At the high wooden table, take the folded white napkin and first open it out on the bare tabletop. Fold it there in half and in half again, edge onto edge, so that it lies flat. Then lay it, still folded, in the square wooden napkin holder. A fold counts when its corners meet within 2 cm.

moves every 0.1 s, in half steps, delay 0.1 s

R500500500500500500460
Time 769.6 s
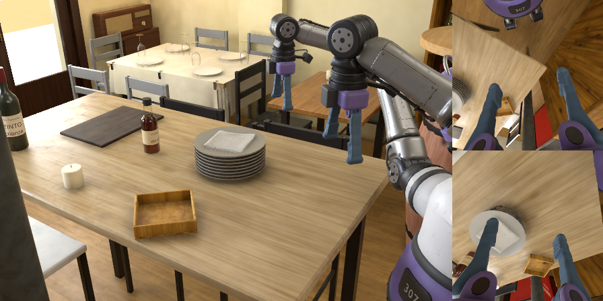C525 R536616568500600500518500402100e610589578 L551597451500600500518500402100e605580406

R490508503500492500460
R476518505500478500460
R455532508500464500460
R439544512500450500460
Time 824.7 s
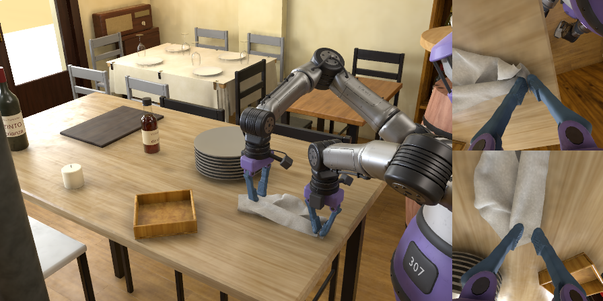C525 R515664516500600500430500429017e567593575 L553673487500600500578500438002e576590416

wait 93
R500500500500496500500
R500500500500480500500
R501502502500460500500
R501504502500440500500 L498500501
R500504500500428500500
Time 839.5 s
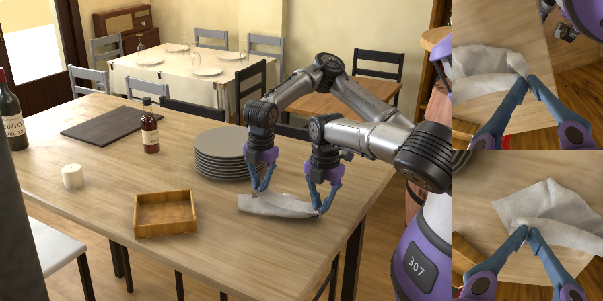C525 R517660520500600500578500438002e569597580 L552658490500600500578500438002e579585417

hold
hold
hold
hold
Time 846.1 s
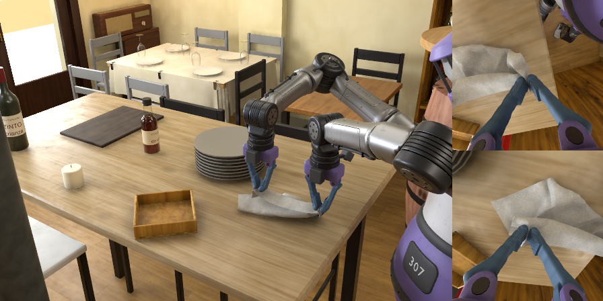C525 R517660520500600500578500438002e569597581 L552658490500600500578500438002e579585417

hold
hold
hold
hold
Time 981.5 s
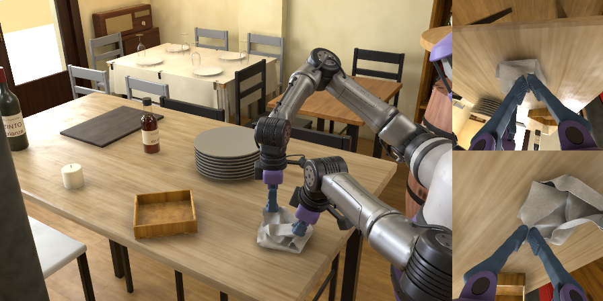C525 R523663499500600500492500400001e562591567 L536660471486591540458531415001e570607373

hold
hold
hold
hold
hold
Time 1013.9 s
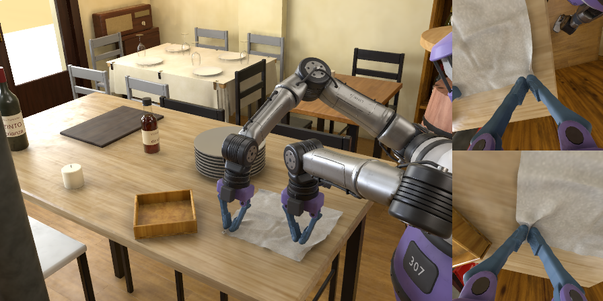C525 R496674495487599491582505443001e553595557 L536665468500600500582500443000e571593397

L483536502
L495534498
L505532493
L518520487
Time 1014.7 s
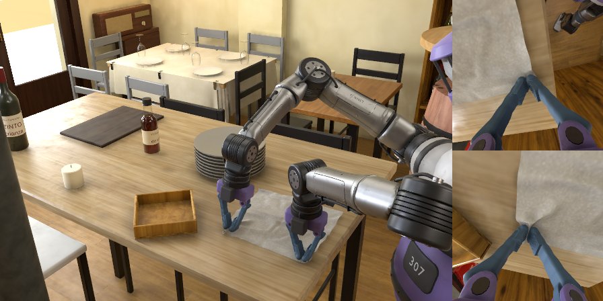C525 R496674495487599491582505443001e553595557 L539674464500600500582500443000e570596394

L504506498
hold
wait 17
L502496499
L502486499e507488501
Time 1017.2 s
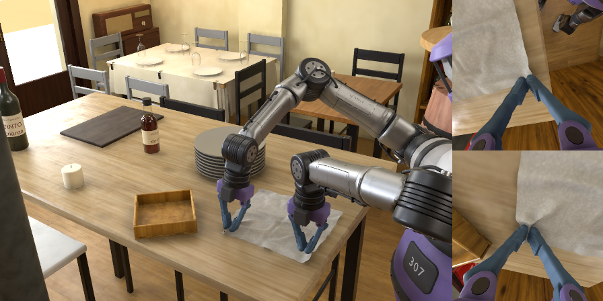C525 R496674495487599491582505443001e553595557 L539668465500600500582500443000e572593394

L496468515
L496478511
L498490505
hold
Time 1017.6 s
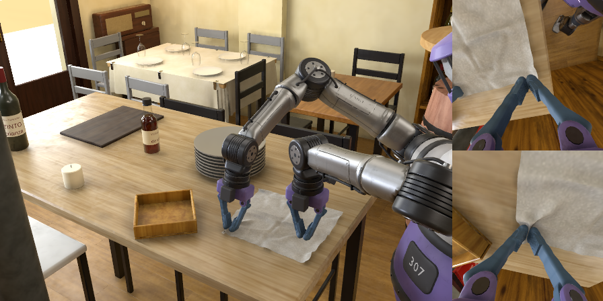C525 R496674495487599491582505443001e553595557 L539661468500600500582500443000e573591397

hold
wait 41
R500500500497498495522 L501516493
R500500500495498489500 L501532488
R496502502 L502540486
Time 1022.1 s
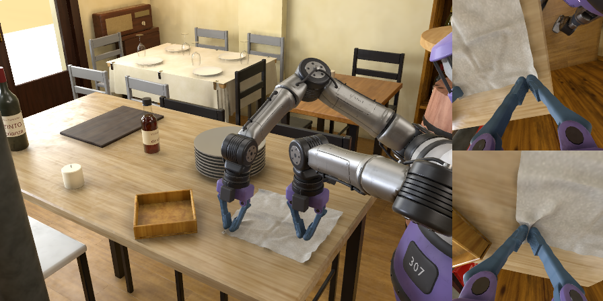C525 R496674495489599490582504443001e553595557 L539663467500600500582500443000e572592396

R493502503 L502540486
R492506506 L506538488
R489506510 L505536491e497506495
R491506509 L502528495
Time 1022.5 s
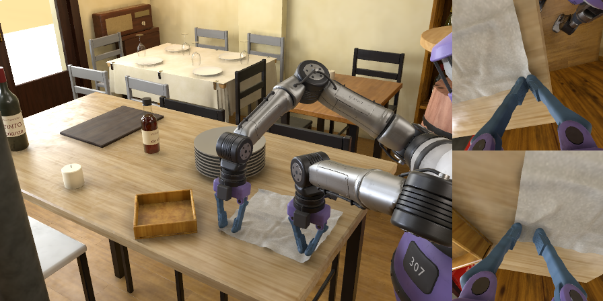C525 R495674495492599488583500444023e553597557 L540671464500600500582500443000e571595394

R494506505 L500514500
L500506500
hold
hold
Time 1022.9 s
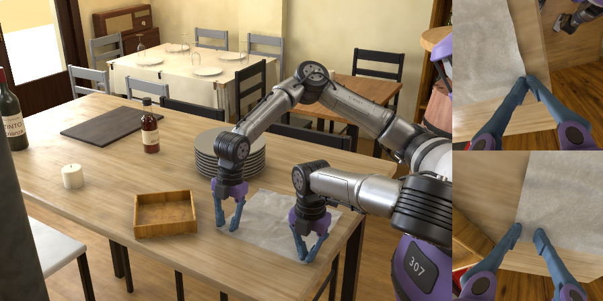C525 R494674496492599488583500444023e552597557 L540675464500600500582500443000e571595394

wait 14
R498488501 L500488500499500498522
R499472503499502498500 L501470502499502498500
R506460508499514498500 L503458512500512500500
R513458518501528497500 L510460520500526500500
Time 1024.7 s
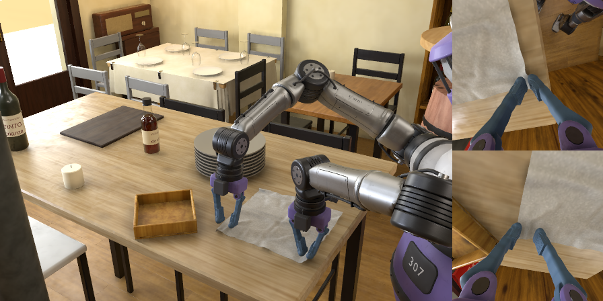C525 R493670497493599488581499442024e553596558 L540670464500600500581500442014e571594393

R515474522502546495500 L512474525500544500500
R515492522501560493500e513484509 L511490528500560500500
R518498523501566493500e509500518 L513496531500568500500
R520498528504568494500e511498519 L515496535500568500500
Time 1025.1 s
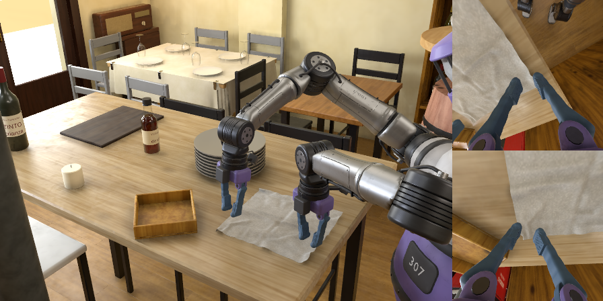C525 R497665501493599492554497416024e557592560 L543665470500600500554500416022e571594396

R521498530504568494500e513490514 L516496537500568500500
R523496529501568493500e511500519 L517498536500568500500
R522498527501568493500e512502521 L516498537500568500500
R520498528501568493500 L515496540500570500500
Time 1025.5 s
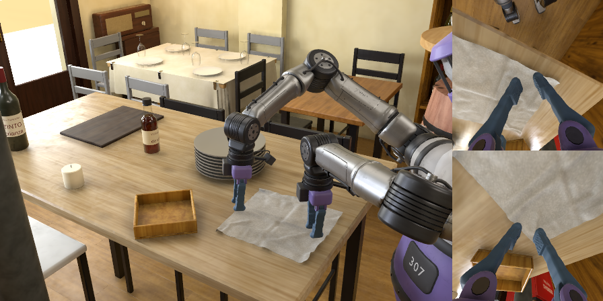C525 R502664508495600497504497400024e560591564 L547665478500600500504500400022e569598401

R520498528501568493500 L516496537500570500500e498510528
R522498527501566493500e511502519 L517496534502566499500
R518498523502554495500e508510521 L513496527500552500500
R512500516502538495500 L508498521500538500500
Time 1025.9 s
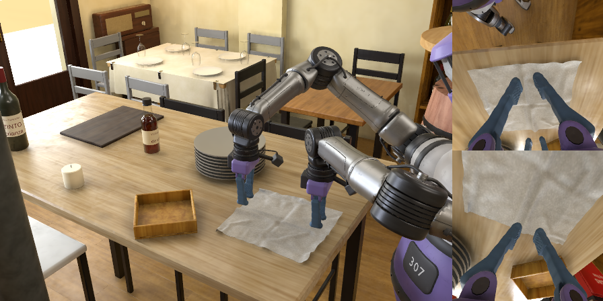C525 R507664514499600499454499411024e563590568 L550664486500600500454500411022e568601408

R505498506501520497500 L505500511500520500500
hold
hold
hold
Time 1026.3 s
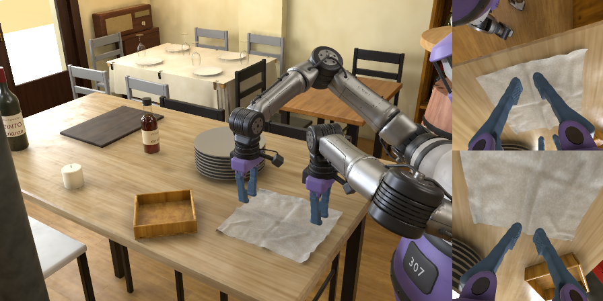C525 R508663515500600500443500418024e564590569 L551663488500600500443500418022e568602410

R501520502500498500500 L500520500
R502538504500496500500 L500538500500498500500
R500546504500496500500 L498544501500496500500
R499542503500496500500 L500542500500496500500
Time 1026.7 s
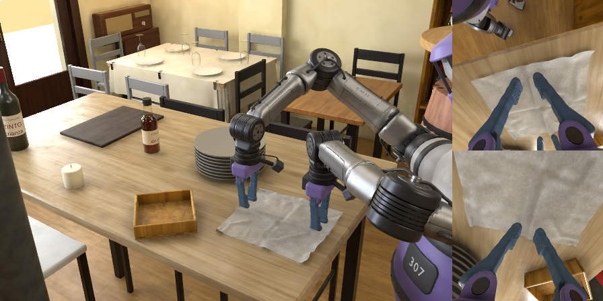C525 R508669516500600500445500417024e563592570 L551669488500600499444500417022e568604410

R501530502 L500530500
R500516500 L500516500
R500508500500500500497 L500508500
R500508500 L500508500
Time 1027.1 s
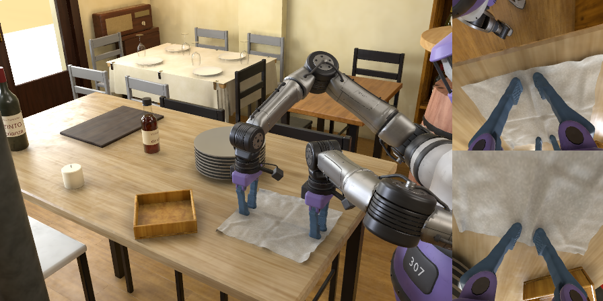C525 R508674516500600500446500416023e562594570 L551674488500600500445500416022e567607410

hold
L500508500500500500500
hold
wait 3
R498508501499500498490 L500508500500500500478
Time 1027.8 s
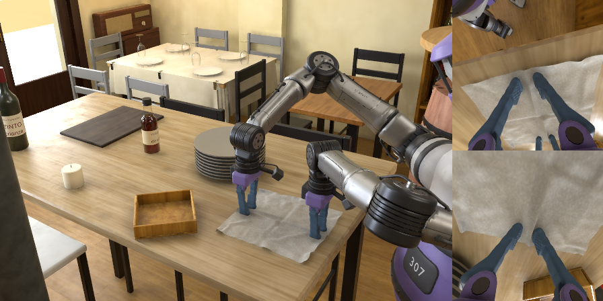C525 R508674516500600500446500416021e562594570 L551674488500600500445500416022e566607410

R498508501499500498490 L500506500
R501508502500500500490
R501504502500500500495 L500504500
R501504502500500500495
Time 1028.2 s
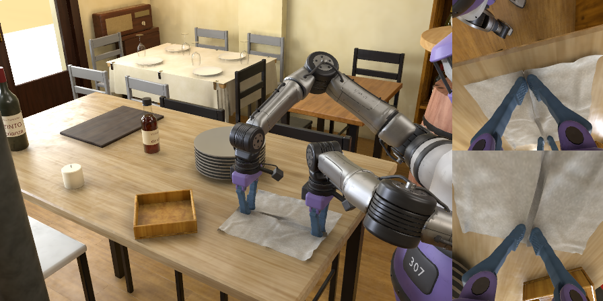C525 R508674516500600500446500416006e562594570 L551674488500600500446500416002e566607410

R498504501 L500502500
hold
hold
R500506500
L498504501
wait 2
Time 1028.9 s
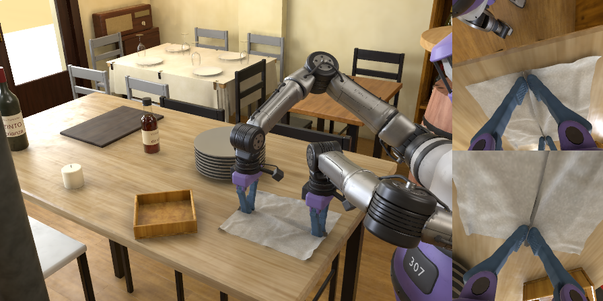C525 R508674516500600500446499416002e562594570 L551675488500600500446500416002e566607410

L500502500
R498504501
hold
hold
hold
R500506500
L498504501
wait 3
L500502500
hold
hold
R499504503
hold
R498506501 L498504501
hold
hold
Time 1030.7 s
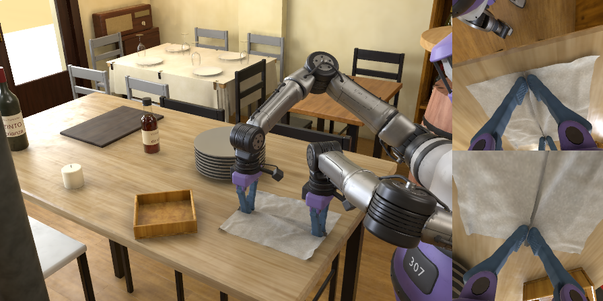C525 R508674516500600500446499416002e562594570 L551675488500600500446500416001e566607410

hold
hold
L497502499
hold
L500504500
L500504500
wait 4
L498502501
hold
hold
hold
L500504500
hold
hold
L497502499
hold
hold
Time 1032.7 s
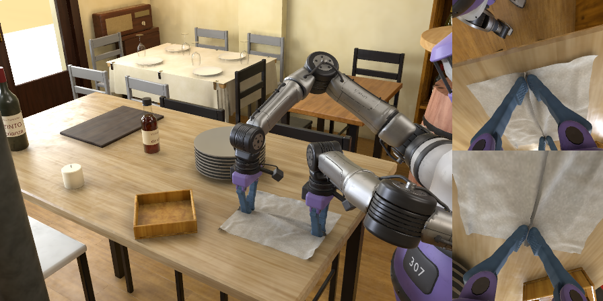C525 R508674516500600500446499416002e562594570 L551675488500600500445500416002e566607410

L500504500
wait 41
R501486502 L499486503
R502466504 L499464503
R505442506500502500500 L500440504500502500500
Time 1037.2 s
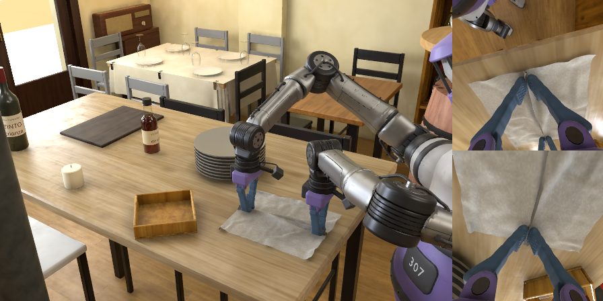C525 R508672516500600500446500416001e562594570 L551672488500600500445500416002e567607410

R509424509500504500500 L505424506500504500500
R515420517500504500500 L511420517506504499500
R520426528 L518426527512504501500
R525432537 L522430536518502505500
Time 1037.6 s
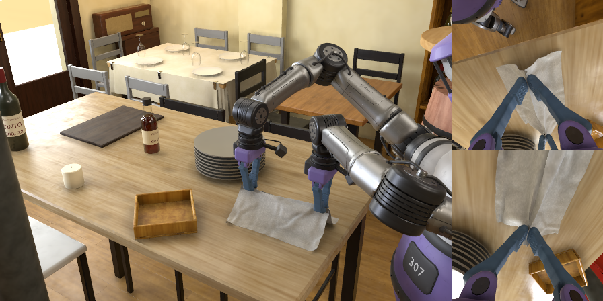C525 R511656519500600499444499417001e568589573 L553656491500600504443503418002e569601410

R527436542 L527434542522500505500e513470494
R528440544 L527438542524500504500
R525452537502502499500 L523450538524500504500
R510498515 L510496515517500503500
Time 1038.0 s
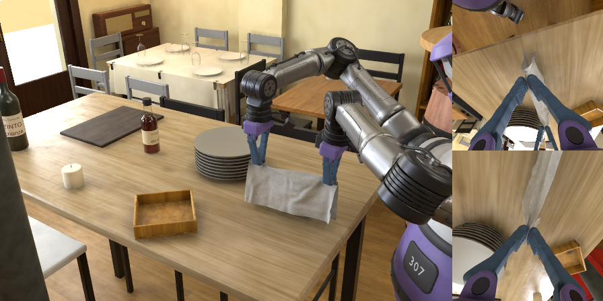C525 R517642528499600499444499417001e577587580 L559641500496598520443514419002e572594410

R493542490 L493542490
R475554468 L474554466489500496500
R466546452 L464548449475500494500
R464544444e450504453 L464546444475500494500
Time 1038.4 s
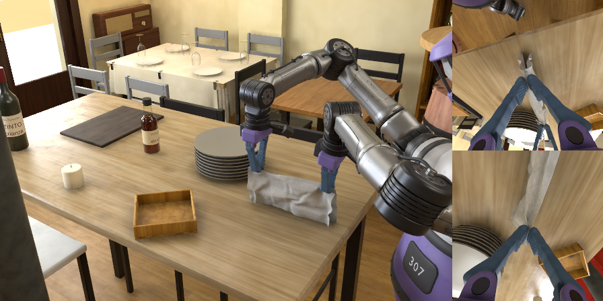C525 R514649525500600500443500418001e575587579 L556649496497598519443514419002e570597406

R464548444 L467550445479500497500
R465554446 L465554446483500497500
R466558448 L466558448488500497500
R467562451 L467562451491500500500e491520478
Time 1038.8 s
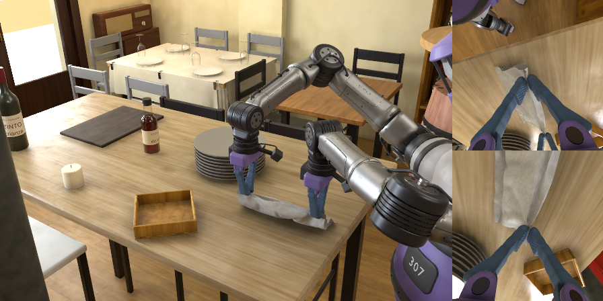C525 R506661513501600500443501418001e564588568 L548660484500600504443503418002e568602405

R469560455 L469560455494500501500
R476550465e465532473 L477550467
R484536477e473536491 L484536477
R493520490498500501500 L493518490
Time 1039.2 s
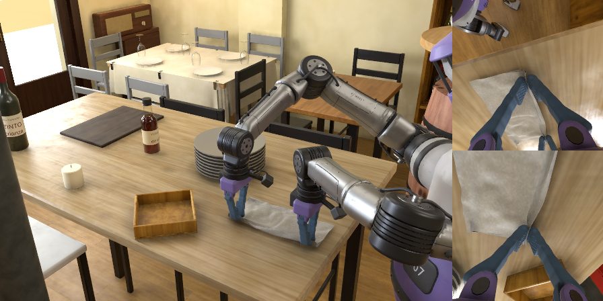C525 R500673504501600501443501418001e555594559 L542672475500600500443500418002e566607399

hold
L502500499
hold
hold
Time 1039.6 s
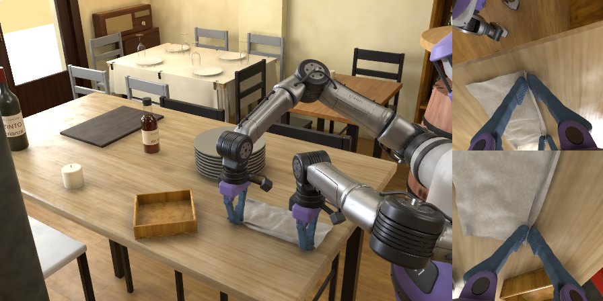C525 R500674503500600500443500418001e553596558 L542674474500600500443500418002e565608398

R500500500
hold
hold
hold
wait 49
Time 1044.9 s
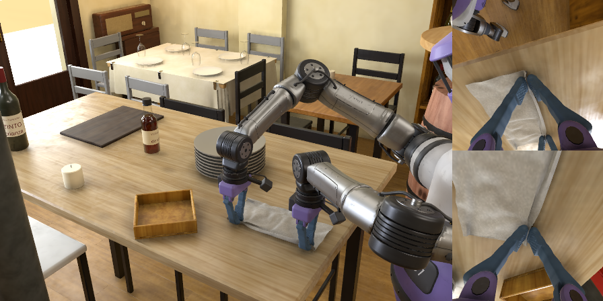C525 R500674503500600500443500418001e553596558 L542674474500600500443500418002e565608398

hold
hold
hold
hold
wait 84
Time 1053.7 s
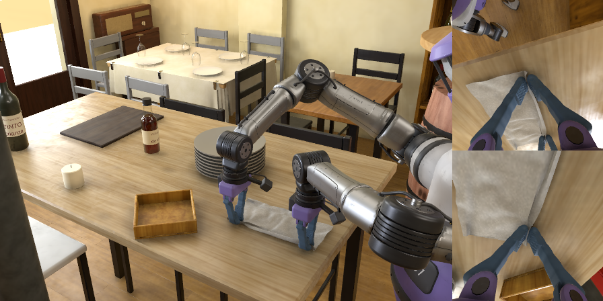C525 R500674503500600500443500418001e553596558 L542674474500600500443500418002e565608398

hold
hold
hold
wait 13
R498498501500500500523 L498498501499500498522
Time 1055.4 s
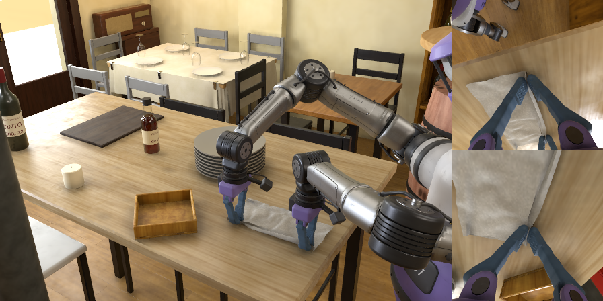C525 R500674503500600500443500418001e553596558 L542674474500600500443500418002e565608398

R498494501 L498496501
hold
R499498498 L499498498
R494500492 L496500491
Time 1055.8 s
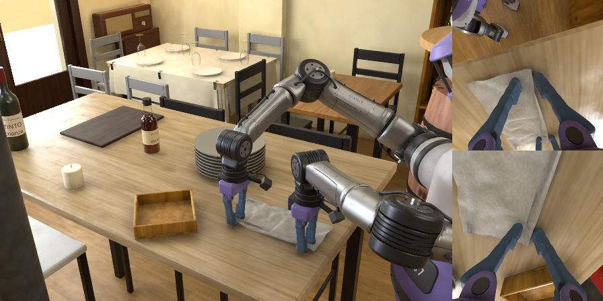C525 R500673503500600500443500418025e553596558 L541673474501600500443500418024e565608399

R489502483e488514488 L490500485
R487502477e482528491 L485502478
R486502480e481532494 L485502478
R489504487e486524494 L491504486
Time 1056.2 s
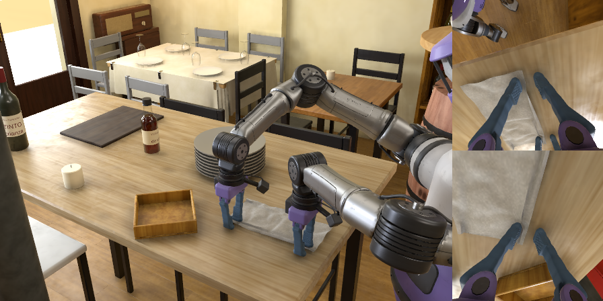C525 R497674500500600500443500418025e551599557 L539674471501600500443500418024e565608396

R497506495 L498506496
R502506499 L500504500
hold
R500506500
hold
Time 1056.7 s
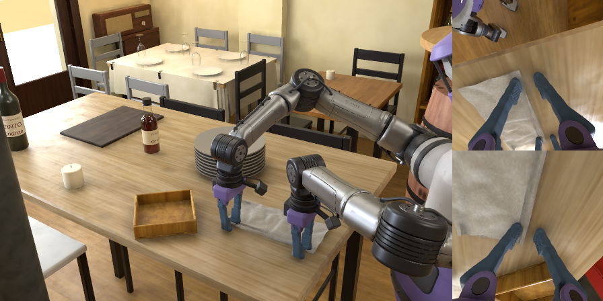C525 R496674498500600500443500418025e549602556 L538674470500600500443500418024e565609395

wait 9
R500488500 L500494500
R503472501500498500500 L500484500
R513460500500488500500 L504470500
R524460499500474500500 L513464498501500502500
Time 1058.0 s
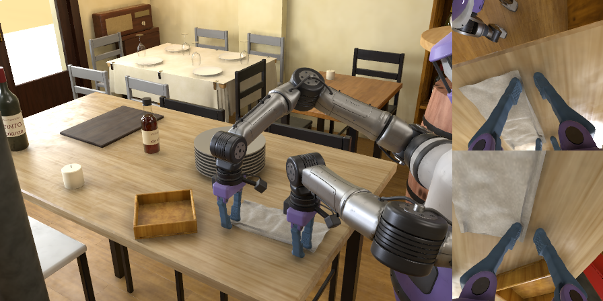C525 R496671499500600500444500417025e550601556 L538672470501600500443500418024e565608395

R530472501500454500500 L522474496507502510500
R532488502500440500500 L533486495512506516500
R538496500500434500500 L539494494513508518500
R542496500499432498500e509510527 L541498493513508518500
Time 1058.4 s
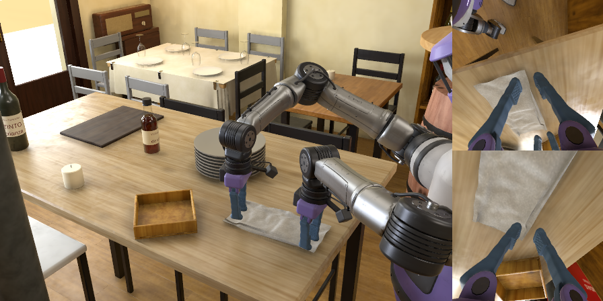C525 R503665499500600500473500404025e553598560 L543667469494600505441500419024e567604389

R544496503499432498500e509510527 L540500496514508520500
R543496501500432500500e510508524 L538500500517506521500
R544494499500430500500 L534502506521506525500
R543496501502432499500e514492515 L530506512524506526500
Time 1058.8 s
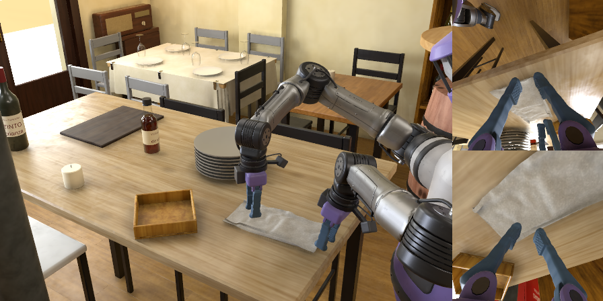C525 R512664499500600499526500403025e555600566 L552666468479596517437500423024e571600379

R543494501500432500500e518484514 L525508515525506528500
R543496501499434498500 L520508515523504529500
R534498501501448497500 L518506514519504522500
R522498500500462500500 L512504510514504515500
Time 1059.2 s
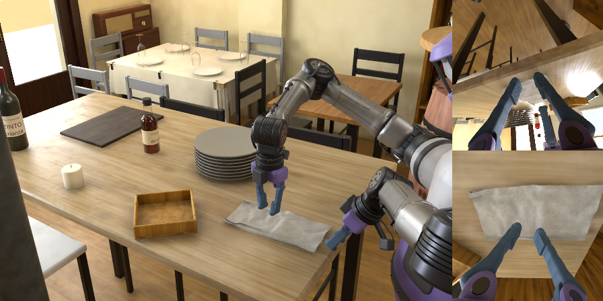C525 R522663499500600500571500430025e559598570 L558668471460584535434500425024e572600374

R511498499500480500500 L504502505
Le501496502
hold
L500500500500500500500
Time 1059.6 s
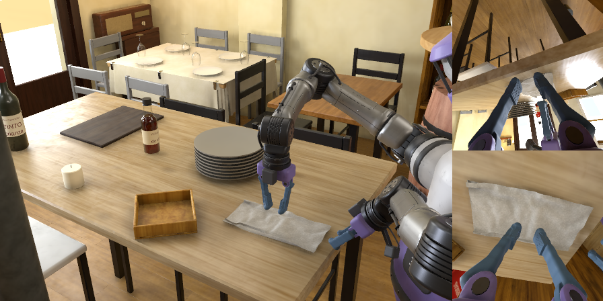C525 R525662499500600500583500444025e559598571 L559668472455579541432500426024e572601374

hold
L500500500500500500540
L500500500500500500540
L500500500500500500540
L500500500500500500540
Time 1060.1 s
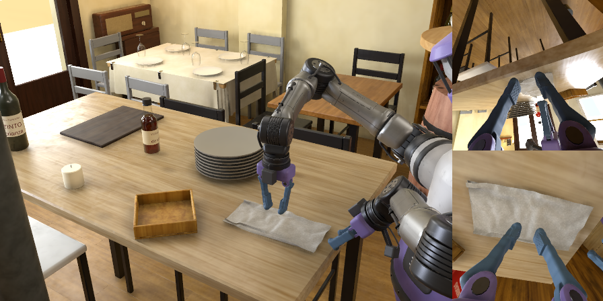C525 R525662499500600500582500443025e559598571 L559668472455579542432500426038e572601374

L500500500500500500529
hold
hold
hold
